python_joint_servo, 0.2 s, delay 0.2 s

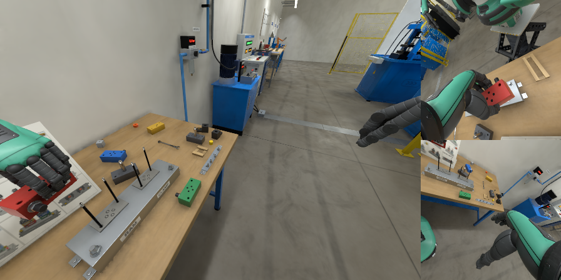R joints 18 67 53 134 110 -115 13, 271 -326 361, -1 0 -100, 86 50 -1, 96, tips 15 -12 123, 21 106 124, 4 106 125, -13 107 122, -28 104 102. L joints 105 81 -82 107 128 -99 -76, 374 314 244, 2 8 -100, 33 94 9, 41, tips 15 -20 124, 20 -76 125, 4 -76 125, -12 -76 122, -28 -73 110. Torso joints 235. Base. Camera 151 -10 502, 80 -10 -59, -11 -99 2
right.servo_j([0.316, 1.166, 0.917, 2.331, 1.915, -2.008, 0.231])
right.gripper.move(0.096)
right.move_thumb(0.015, -0.012, 0.123)
right.move_index(0.021, 0.106, 0.124)
right.move_middle(0.004, 0.106, 0.125)
right.move_ring(-0.013, 0.107, 0.122)
right.move_little(-0.028, 0.104, 0.102)
left.servo_j([1.826, 1.418, -1.428, 1.867, 2.230, -1.721, -1.334])
left.gripper.move(0.041)
left.move_thumb(0.015, -0.020, 0.124)
left.move_index(0.020, -0.076, 0.125)
left.move_middle(0.004, -0.076, 0.125)
left.move_ring(-0.012, -0.076, 0.122)
left.move_little(-0.028, -0.073, 0.110)
torso.move(0.235)
base.move(0.000, 0.000, 0.000)

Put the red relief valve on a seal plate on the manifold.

right.servo_j([0.316, 1.163, 0.919, 2.335, 1.917, -2.009, 0.234])
left.servo_j([1.824, 1.224, -1.496, 1.793, 2.219, -1.695, -1.444])
left.gripper.move(0.025)
left.move_thumb(0.016, -0.047, 0.116)
left.move_index(0.020, -0.060, 0.122)
left.move_middle(0.004, -0.069, 0.123)
left.move_ring(-0.013, -0.072, 0.121)
left.move_little(-0.027, -0.072, 0.110)
